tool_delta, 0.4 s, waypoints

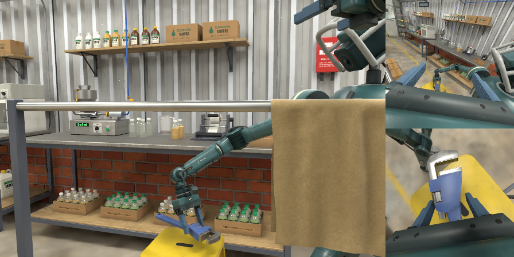R 0 497 1127, 29 91 -29, -69 -2 -73, 74. L 275 -158 661, -38 12 92, 92 4 38, 110. Camera 1218, 0 10 99, 100 1 0

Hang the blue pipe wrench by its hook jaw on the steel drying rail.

R511501477500500500490 L500501500
